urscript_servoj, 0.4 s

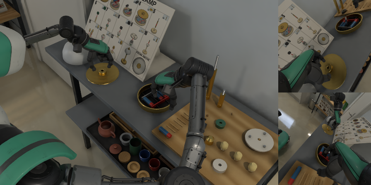R joints 78 49 -56 87 102 -81 -49, 552 -179 70, 1 0 -100, 14 99 0, 41, tips 15 8 124, 15 85 125, 6 44 74, -10 41 64, -21 39 57. L joints 64 45 -48 103 60 -71 12, 577 143 25, 0 0 -100, -85 53 0, 29, tips 15 -17 124, 15 -77 125, 6 -44 75, -10 -40 66, -21 -39 59. Torso joints 196. Base. Camera -13 -540 770, 55 45 -71, 64 -77 1
servoj([1.3658, 0.8523, -0.9694, 1.5153, 1.7740, -1.4166, -0.8516]) # right
rq_move(145) # right
set_thumb([0.015, 0.008, 0.124]) # right
set_index([0.015, 0.085, 0.125]) # right
set_middle([0.006, 0.044, 0.074]) # right
set_ring([-0.010, 0.041, 0.064]) # right
set_little([-0.021, 0.039, 0.057]) # right
servoj([1.1089, 0.7907, -0.8361, 1.7922, 1.0435, -1.2457, 0.2155]) # left
rq_move(179) # left
set_thumb([0.015, -0.017, 0.124]) # left
set_index([0.015, -0.077, 0.125]) # left
set_middle([0.006, -0.044, 0.075]) # left
set_ring([-0.010, -0.040, 0.066]) # left
set_little([-0.021, -0.039, 0.059]) # left
set_torso([0.196])
set_base([0.000, 0.000, 0.0000])

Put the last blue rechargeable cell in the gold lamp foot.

servoj([1.2457, 1.1134, -0.9480, 1.7207, 1.8846, -1.3612, -0.9239]) # right
set_thumb([0.015, 0.008, 0.125]) # right
set_ring([-0.010, 0.041, 0.065]) # right
set_little([-0.021, 0.039, 0.060]) # right
servoj([1.1116, 0.7911, -0.8349, 1.7935, 1.0441, -1.2487, 0.2161]) # left
set_ring([-0.010, -0.040, 0.065]) # left
set_little([-0.021, -0.040, 0.060]) # left
set_torso([0.195])
set_base([0.000, 0.000, 0.0003])
